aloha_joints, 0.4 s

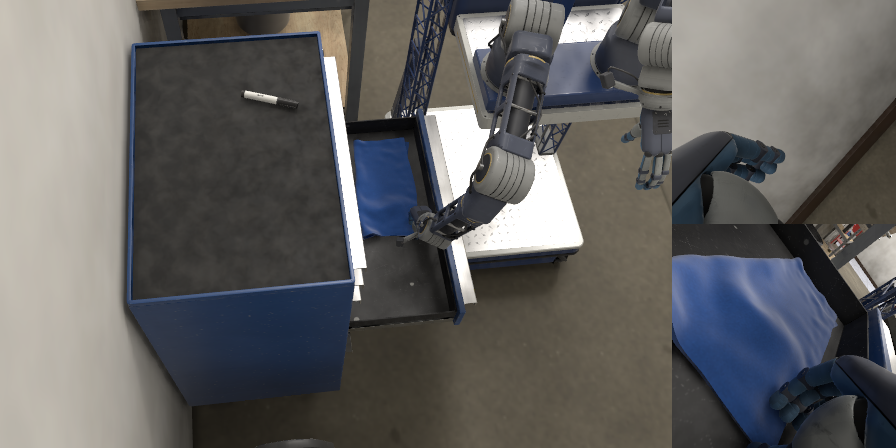R joints 19 94 -16 95 6 26 151, 390 -356 17, 0 0 -100, -100 -1 0, 29, tips 13 19 105, 18 61 105, 3 60 105, -11 61 102. L joints -33 3 -1 108 -30 41 50, 617 -73 663, 0 0 -100, -100 0 0, 81, tips 13 10 103, 18 -89 104, 3 -89 105, -11 -90 102. Torso joints 605. Camera 1254 -731 1745, -46 8 -88, 12 99 3
[-0.574, 0.046, -0.011, 1.888, -0.515, 0.708, 0.873, 1.00, 0.013, 0.010, 0.103, 0.018, -0.089, 0.104, 0.003, -0.089, 0.105, -0.011, -0.090, 0.102, 0.333, 1.634, -0.283, 1.659, 0.099, 0.455, 2.630, 0.36, 0.013, 0.019, 0.105, 0.018, 0.061, 0.105, 0.003, 0.060, 0.105, -0.011, 0.061, 0.102, 0.605]

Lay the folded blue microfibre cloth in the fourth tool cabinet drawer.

[-0.574, 0.047, -0.011, 1.888, -0.515, 0.708, 0.873, 1.00, 0.013, 0.010, 0.103, 0.018, -0.089, 0.104, 0.003, -0.089, 0.105, -0.011, -0.090, 0.102, 0.332, 1.648, -0.283, 1.644, 0.102, 0.456, 2.632, 0.36, 0.013, 0.018, 0.105, 0.018, 0.060, 0.105, 0.003, 0.060, 0.105, -0.010, 0.061, 0.102, 0.605]
